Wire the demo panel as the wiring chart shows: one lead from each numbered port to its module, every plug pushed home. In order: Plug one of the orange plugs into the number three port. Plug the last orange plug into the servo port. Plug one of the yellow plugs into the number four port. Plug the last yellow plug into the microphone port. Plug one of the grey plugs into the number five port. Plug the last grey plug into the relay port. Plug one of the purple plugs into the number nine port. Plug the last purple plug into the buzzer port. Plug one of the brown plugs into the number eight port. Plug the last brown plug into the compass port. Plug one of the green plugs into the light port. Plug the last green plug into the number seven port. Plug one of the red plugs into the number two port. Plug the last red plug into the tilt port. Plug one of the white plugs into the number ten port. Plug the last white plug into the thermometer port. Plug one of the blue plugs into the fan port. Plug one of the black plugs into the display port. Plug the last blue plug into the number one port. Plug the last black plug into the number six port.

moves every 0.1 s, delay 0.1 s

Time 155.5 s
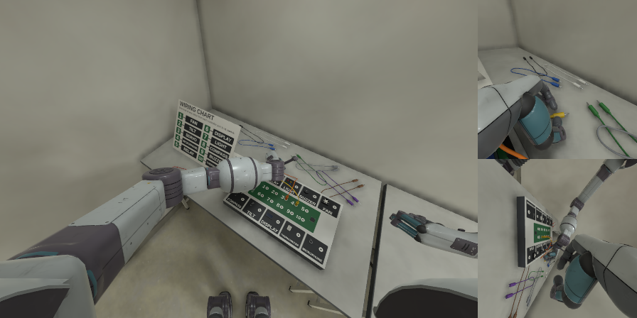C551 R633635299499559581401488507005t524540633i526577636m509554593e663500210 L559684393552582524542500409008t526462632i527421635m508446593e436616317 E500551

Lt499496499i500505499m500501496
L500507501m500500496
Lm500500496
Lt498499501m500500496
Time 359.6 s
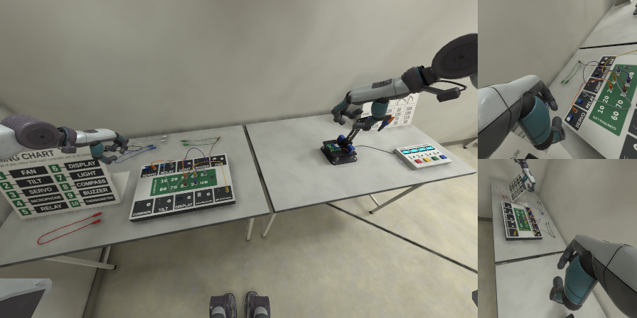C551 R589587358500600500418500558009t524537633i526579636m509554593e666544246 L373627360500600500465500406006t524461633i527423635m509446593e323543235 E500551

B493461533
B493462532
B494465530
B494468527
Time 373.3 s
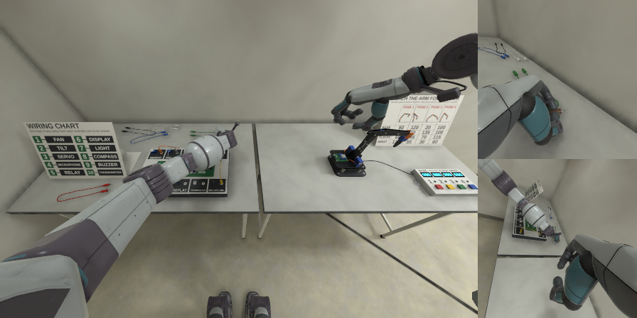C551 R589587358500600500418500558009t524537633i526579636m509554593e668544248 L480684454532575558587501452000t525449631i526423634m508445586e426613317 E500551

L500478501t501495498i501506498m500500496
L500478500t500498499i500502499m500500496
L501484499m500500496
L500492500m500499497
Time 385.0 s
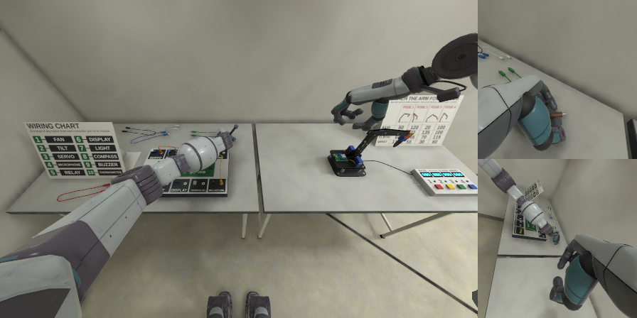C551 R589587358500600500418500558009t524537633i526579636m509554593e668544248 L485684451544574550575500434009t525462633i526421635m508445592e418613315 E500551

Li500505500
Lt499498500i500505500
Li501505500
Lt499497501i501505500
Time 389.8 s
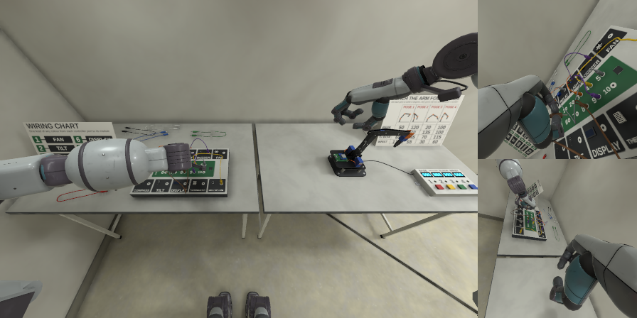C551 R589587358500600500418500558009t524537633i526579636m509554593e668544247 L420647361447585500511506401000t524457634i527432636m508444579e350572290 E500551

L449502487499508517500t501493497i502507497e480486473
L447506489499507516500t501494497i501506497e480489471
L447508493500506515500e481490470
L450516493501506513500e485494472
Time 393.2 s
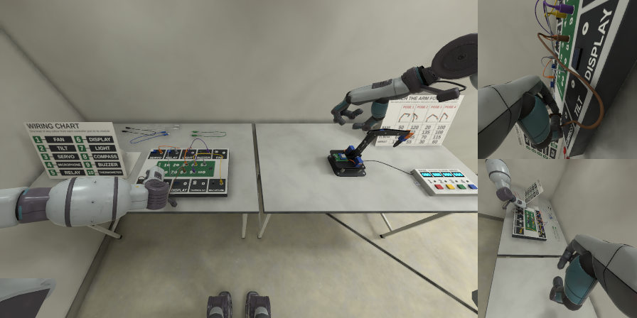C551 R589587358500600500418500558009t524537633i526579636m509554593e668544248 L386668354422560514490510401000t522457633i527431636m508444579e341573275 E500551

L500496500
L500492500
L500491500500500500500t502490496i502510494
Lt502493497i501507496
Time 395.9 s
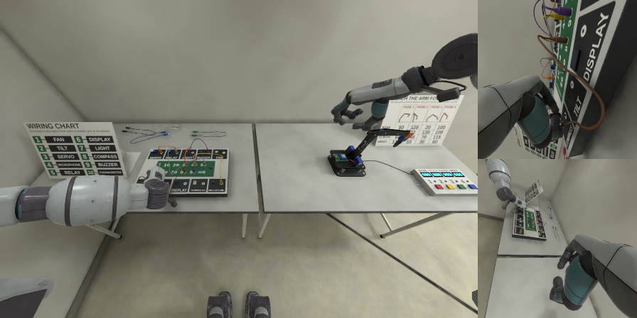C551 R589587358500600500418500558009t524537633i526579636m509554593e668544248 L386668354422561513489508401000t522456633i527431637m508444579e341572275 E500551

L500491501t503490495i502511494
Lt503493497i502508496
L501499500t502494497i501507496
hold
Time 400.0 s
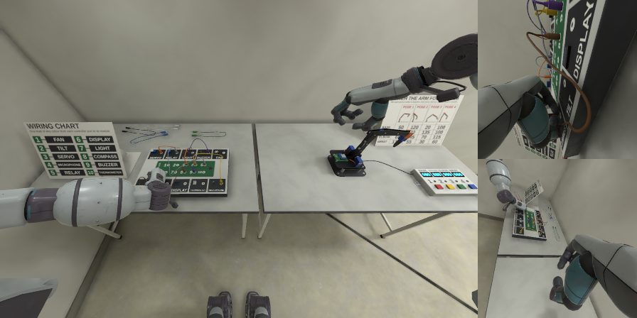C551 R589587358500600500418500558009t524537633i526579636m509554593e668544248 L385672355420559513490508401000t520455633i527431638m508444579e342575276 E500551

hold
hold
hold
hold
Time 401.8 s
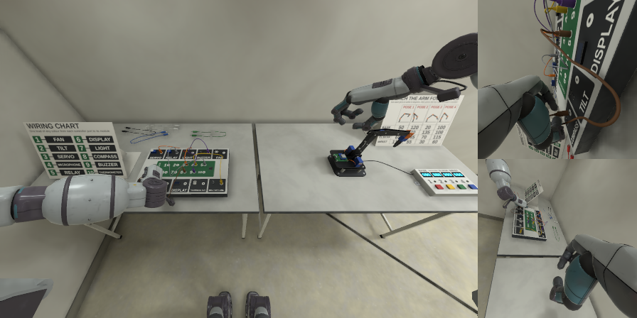C551 R589587358500600500418500558009t524537633i526579636m509554593e668544248 L383665355420559513490508401006t524460633i527423635m508445593e340571274 E500551

hold
L500500500t500497500i500503500
Lt500496500i500505500
Lt500496500
Lt500496500i501505500
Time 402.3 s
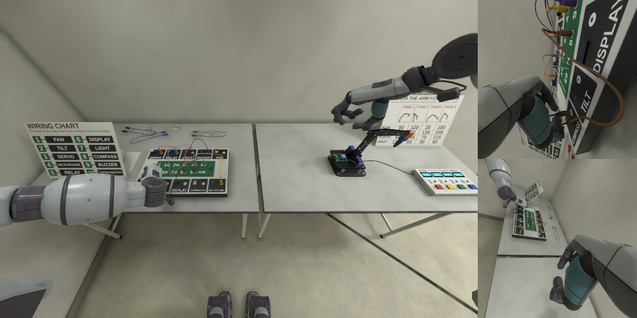C551 R589587358500600500418500558009t524537633i526579636m509554593e668544248 L383665355420559513490508401002t524458633i527426635m508445593e340571274 E500551

Lt500497500i501505500
Lt500497500i501505500
Lt500501500i500502500
Lt501495497i501504497m500500499
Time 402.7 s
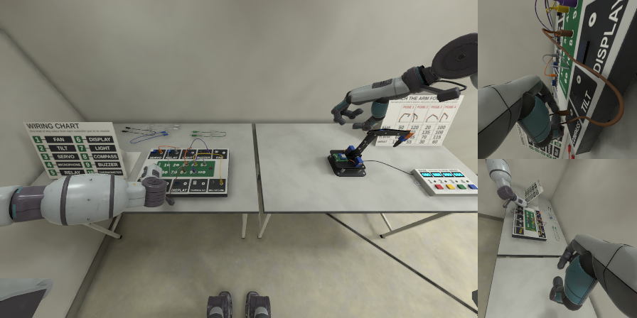C551 R589587358500600500418500558009t524537633i526579636m509554593e668544248 L383665355420559513490508401000t524455634i528431636m508445593e340571274 E500551

Lt502488494i502511494m500501496
Lt503483491i503515491
Lm500500496
Lt503483491i503515491m500500496
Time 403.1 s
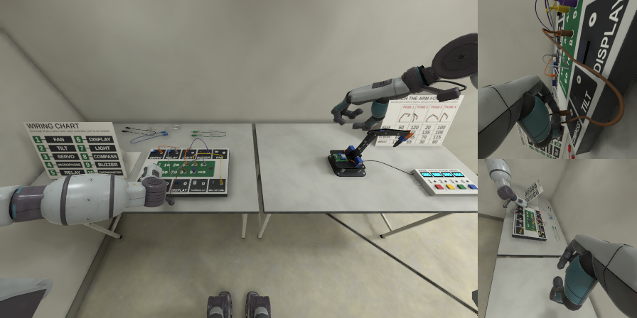C551 R589587358500600500418500558009t524537633i526579636m509554593e668544248 L383665355420559513490508401000t524454633i528433635m509446589e340571274 E500551

Lt503482490i503516491m500500496
L500502500m500500496
L500503499m500500496
L501505499499500500500m500500496
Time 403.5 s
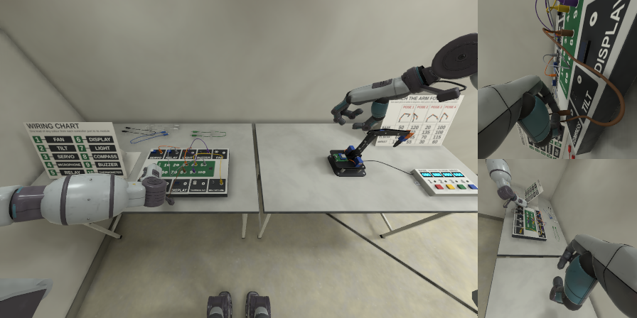C551 R589587358500600500418500558009t524537633i526579636m509554593e668544248 L383665355420559513490508401000t524452633i528433634m509446584e340571274 E500551

L501507499
L501509498m500499497
L500510498
L500512498
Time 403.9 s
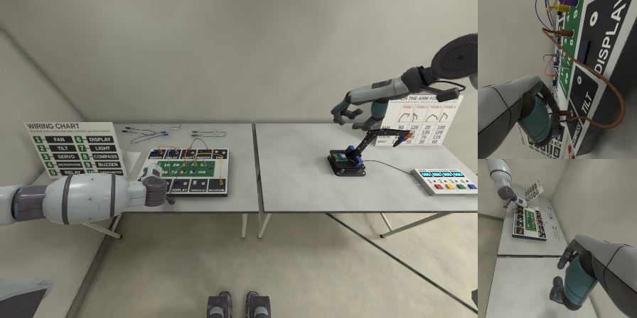C551 R589588359500600500418500558009t524537633i526579636m509554593e668544248 L383665356420559513491509401000t523452633i528433634m509446580e340571274 E500551

L500513498
L500514497
L500515497
L500516497
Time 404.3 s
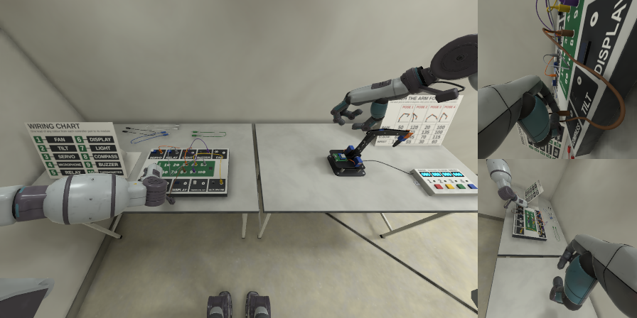C551 R589588359500600500418500558009t524537633i526579636m509554593e667544249 L383666357420559513491509401000t522452632i528433634m509445579e340572275 E500551

hold
L500516497
L500515497
L500512497
L500511497
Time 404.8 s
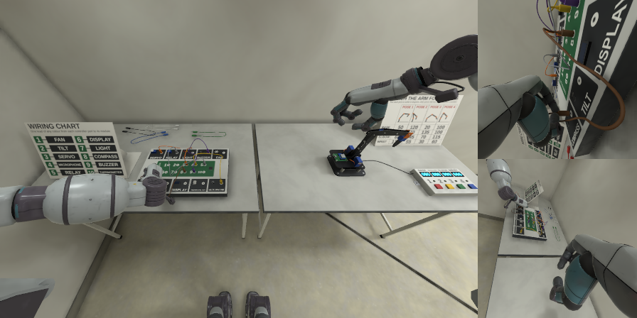C551 R589588359500600500418500558009t524537633i526579636m509554593e667544249 L383666357421559513491510401000t522451632i528433634m509445579e340572275 E500551

L500511498
hold
hold
hold
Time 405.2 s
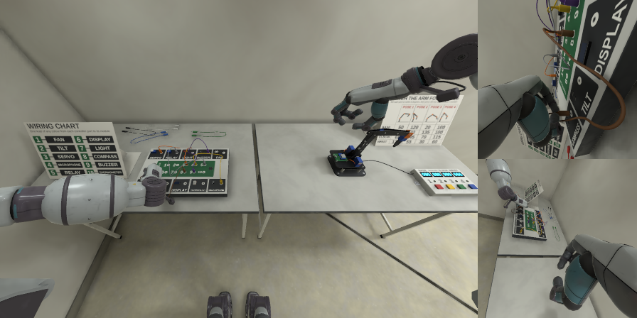C551 R589587358500600500418500558009t524537633i526579636m509554593e667544248 L383665356421559513491509401000t522451632i528433634m509445579e340571274 E500551

hold
L500509496
hold
L500509495
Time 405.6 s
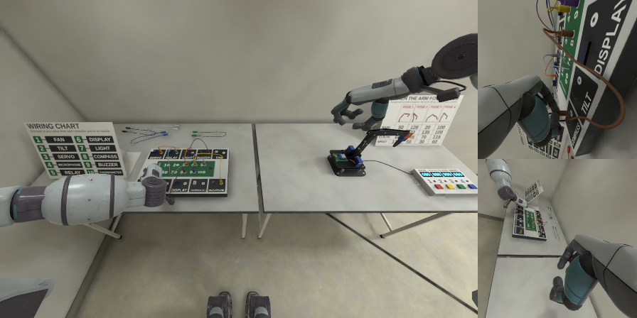C551 R589587358500600500418500558009t524537633i526579636m509554593e668544248 L383665356421559513491509401000t522451632i528433634m509445579e340571274 E500551

L500510494
L500511494
L500512494
L500513495
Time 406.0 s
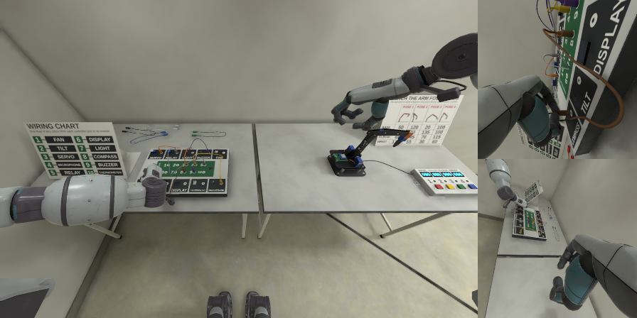C551 R589587358500600500418500558009t524537633i526579636m509554593e667544248 L383665355420559513491510401000t522451632i528433634m509445579e340572274 E500551

L499514495
Le503503505
L499514496
L499513497
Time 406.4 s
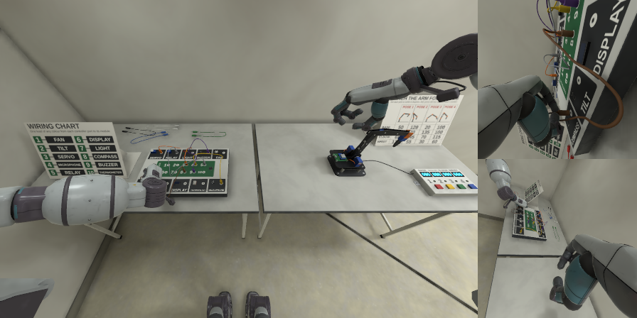C551 R589587358500600500418500558009t524537633i526579636m509554593e667544248 L383665355420559513491510401000t522451632i528432634m509445579e340571274 E500551

L499511497
L499510497
hold
hold
L500510497
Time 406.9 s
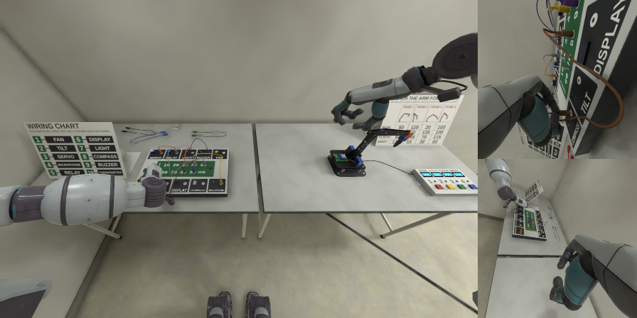C551 R589587358500600500418500558009t524537633i526579636m509554593e668544248 L383665355421559513491509401000t522451632i528432634m509445579e340571274 E500551

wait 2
L500507497
L500505497
L499503497
L499502497
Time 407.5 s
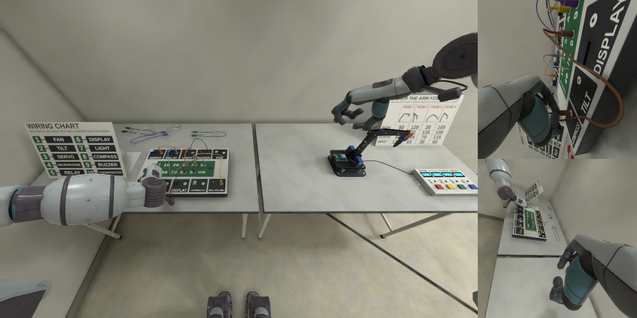C551 R589587358500600500418500558009t524537633i526579636m509554593e668544248 L383665355420559513491509401000t522451632i528432634m509445579e340571274 E500551

L499502496
hold
L499504496
L499505497
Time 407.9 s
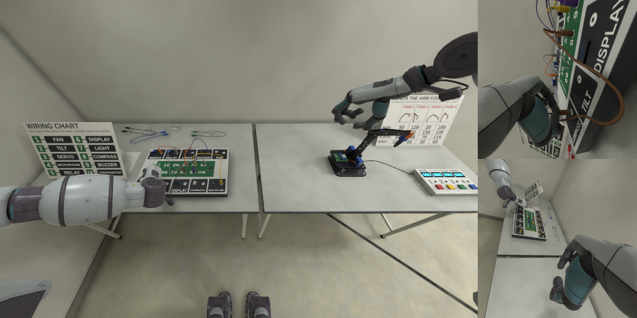C551 R589587358500600500418500558009t524537633i526579636m509554593e668543247 L383664354420559513490508401000t523451632i528433635m509445579e340570273 E500551

L499506497
L499508497
L499509496
L499510496
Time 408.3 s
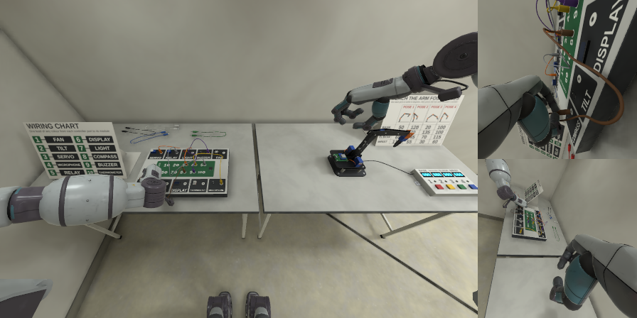C551 R589587358500600500418500558009t524537633i526579636m509554593e668543248 L383665354420559513491509401000t523451632i528433635m509445579e339571273 E500551

L499511496
L499512497
L499511497
hold
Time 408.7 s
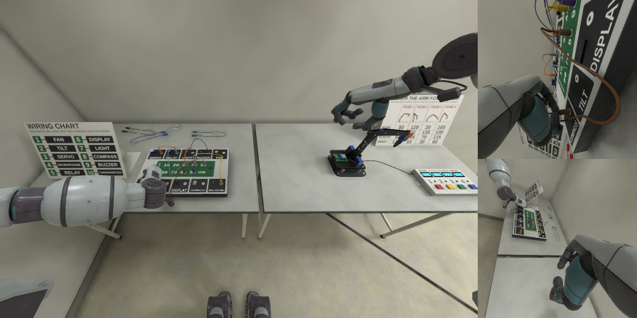C551 R589587358500600500418500558009t524537633i526579636m509554593e668544248 L383666354420559513491509401000t522450632i528433634m509445579e340571273 E500551

L499510496
hold
L500508497
L500506497
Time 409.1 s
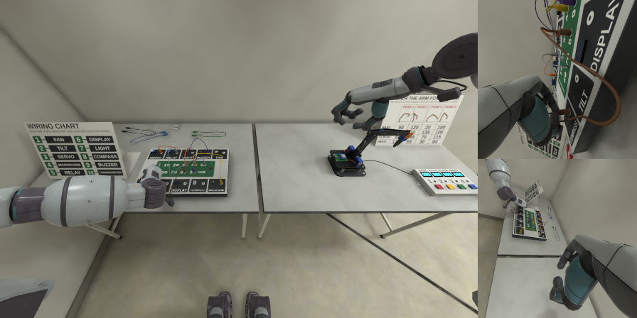C551 R589587358500600500418500558009t524537633i526579636m509554593e667544248 L383666355420559513491509401000t522450632i528433634m509445579e339571274 E500551

L500505497
L500504498
hold
hold
Lt504487493i502515492m500500501
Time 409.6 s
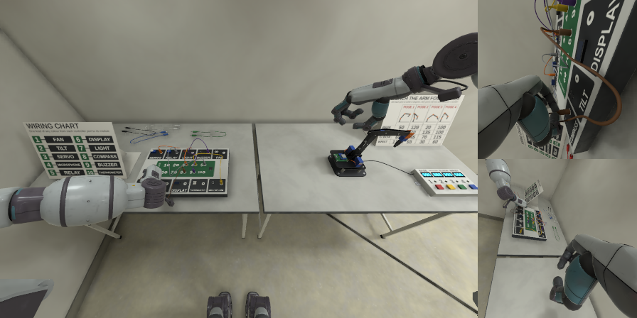C551 R589587358500600500418500558009t524537633i526579636m509554593e668544247 L383666354420559513491508401000t522450632i528433634m509445579e340571273 E500551

L500504497t503496497i501505496m500501506
Lt502506501i499494500m500499509
Lt501510502i498490501m500498509
Lt501510502i498491501m500500508
Lt500506501i498493501
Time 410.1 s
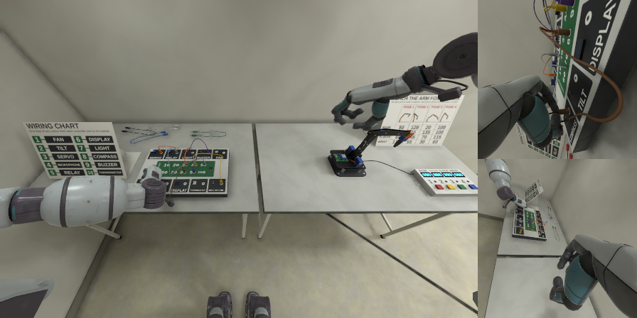C551 R589587358500600500418500558009t524537633i526579636m509554593e668543247 L383666354420559512490508401000t524455632i528427635m509444588e340571273 E500551

Lt500502500i499498500
L500501500i500501500
L503498499t500499500
L510493498
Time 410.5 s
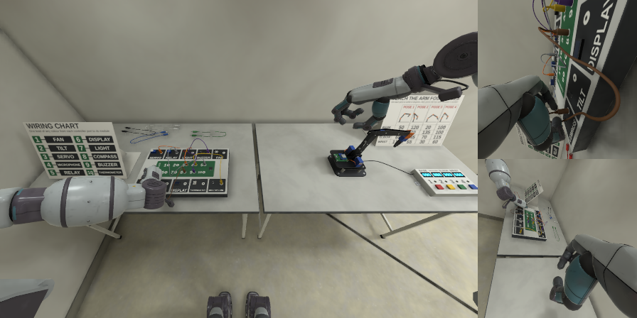C551 R589587358500600500418500558009t524537633i526579636m509554593e668543247 L383666354420559512490508401007t524461633i526422635m509446592e340571273 E500551

L515484498e503496507
L516475498
L513465499500501499500
L507461498499503497500
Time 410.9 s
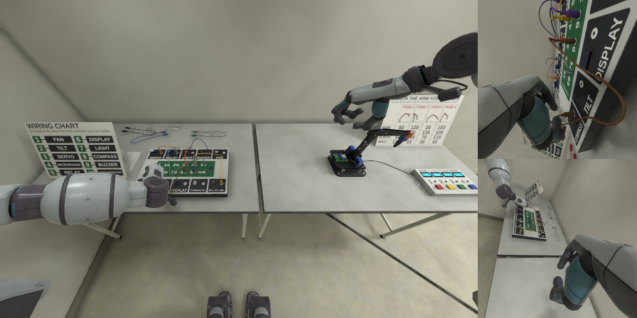C551 R589587358500600500418500558009t524537633i526579636m509554593e668543247 L388660353420559513490508401006t524460633i526423635m509446592e340570275 E500551

L501462498498506494500
L497469496497510491500
L495477494496512488500
L493482493496513487500
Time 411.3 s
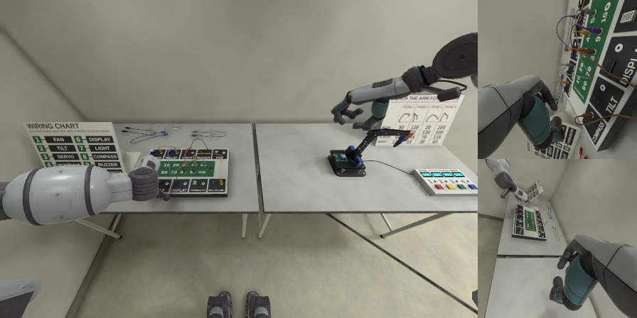C551 R589587358500600500418500558009t524537633i526579636m509554593e668544247 L390646352426565518482506402006t524460633i526423635m509446592e334561265 E500551

L493485492495513487500
L492488491495513487500
L492489490494514487500
L491490490494513487500
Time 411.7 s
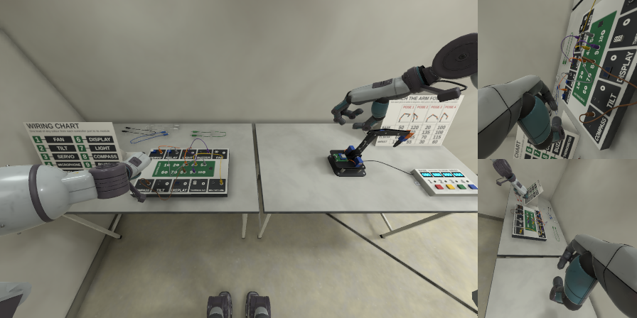C551 R589587358500600500418500558009t524537633i526579636m509554593e668544248 L388639350442577525466504406006t524460633i526423635m509446592e327551246 E500551

L491491490493513487500
L490493490492513487500
L490493490492513488500
L490494489492512488500
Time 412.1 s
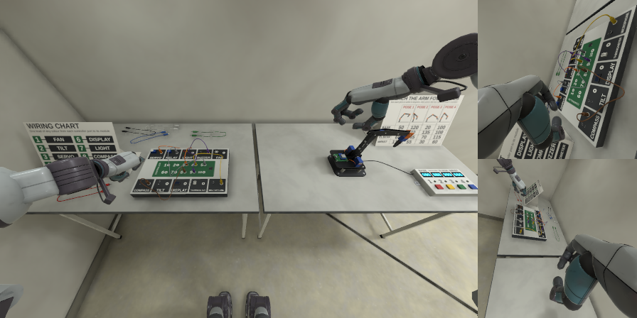C551 R589587358500600500418500558009t524537633i526579636m509554593e668544248 L386636346460588526449502414006t524460633i526423635m509446592e325543229 E500551

L491494490491512489500
L491494490491511490500
L491494491491511490500
L489495489490511490500e500497490
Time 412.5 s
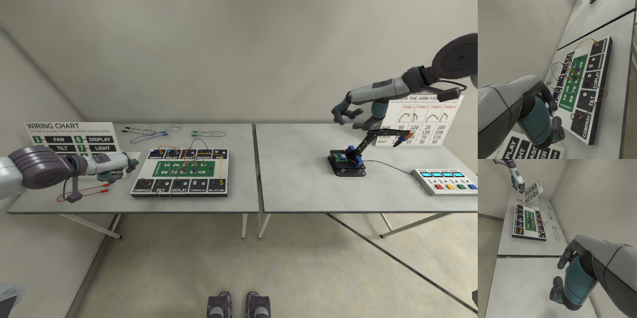C551 R589587358500600500418500558009t524537633i526579636m509554593e668544248 L383633341477595520435501424006t524460633i526423635m509446592e325539219 E500551

L489495489490511490500e500500493
L489494487489511491500
L488494484488512491500
L485490480490510493500
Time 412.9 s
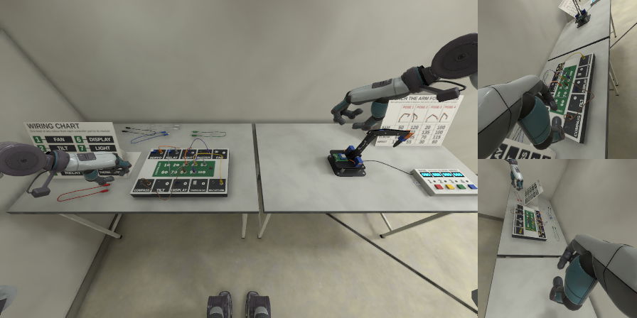C551 R589587358500600500418500558009t524537633i526579636m509554593e668544248 L380631336492599510424500435006t524460633i526423635m509446592e325538217 E500551

L483489477493506495500
L488492483496503497500
hold
L499501499
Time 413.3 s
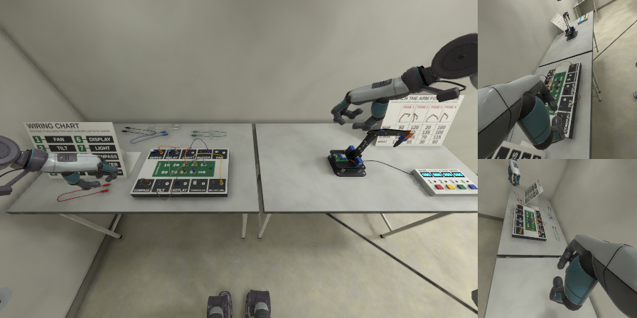C551 R589587358500600500418500558009t524537633i526579636m509554593e668544248 L374627327500600501418500443006t524460633i526423635m509446592e325537212 E500551

hold
hold
hold
B500501500
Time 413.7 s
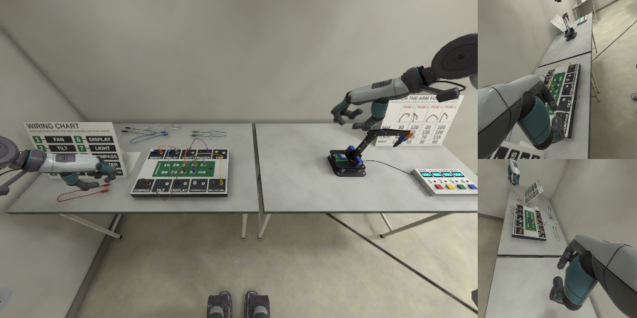C551 R589588358500600500418500558009t524537633i526579636m509554593e668544247 L374627327500600500418500443006t524460633i526423635m509446592e325537212 E500551

B502505500
B504510500
B507516500
L497502502 B509522500
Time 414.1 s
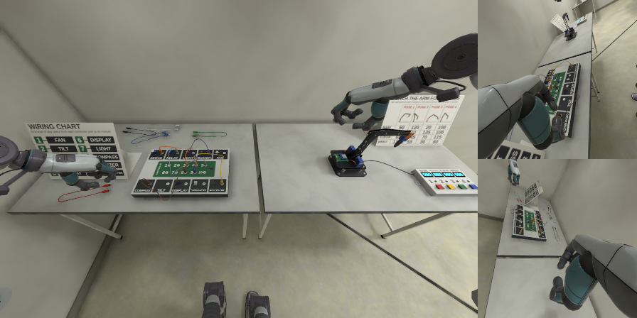C551 R589587359500600500418500558009t524537633i526579636m509554593e667544248 L374627327500600500418500443006t524460633i526423635m509446592e324537212 E500551

B511527499
B512531499
B513533499
B514536500
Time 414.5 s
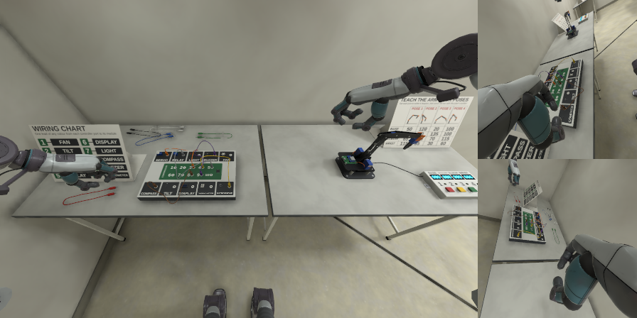C551 R589587358500600500418500558009t524537633i526579636m509554593e668544248 L374627327500600500418500443006t524460633i526423635m509446592e325537212 E500551

B515537500
B516538500
B516538499
B515537499
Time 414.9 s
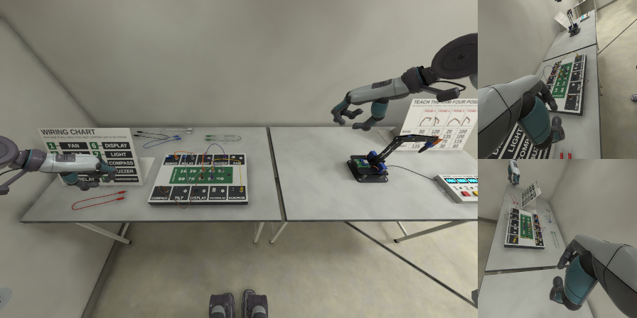C551 R589587358500600500418500558009t524537633i526579636m509554593e668544248 L374627327500600500418500443006t524460633i526423635m509446592e325537212 E500551

B513535500
B512532500
B511528500
B510523499
